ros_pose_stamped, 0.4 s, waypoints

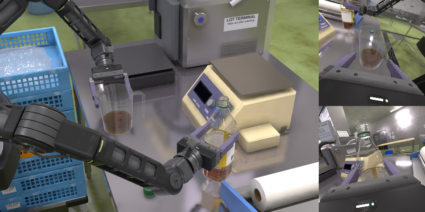R 743 -327 158, 84 55 0, 55 -84 0, 79. L 513 67 75, -5 -90 -44, -100 5 0, 110. Camera 270 -1213 895, 26 80 -55, 95 -32 -1
right_pose: {position: {x: 0.7434, y: -0.3269, z: 0.1576}, orientation: {x: -0.676, y: -0.202, z: -0.679, w: 0.203}}
right_gripper: {position: 0.0785}
left_pose: {position: {x: 0.5126, y: 0.0675, z: 0.0750}, orientation: {x: 0.583, y: -0.614, z: 0.366, w: 0.385}}
left_gripper: {position: 0.1100}

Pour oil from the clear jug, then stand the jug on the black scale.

right_pose: {position: {x: 0.7436, y: -0.3268, z: 0.1574}, orientation: {x: -0.676, y: -0.202, z: -0.679, w: 0.203}}
right_gripper: {position: 0.0752}
left_pose: {position: {x: 0.5128, y: 0.0677, z: 0.0752}, orientation: {x: 0.583, y: -0.613, z: 0.366, w: 0.388}}
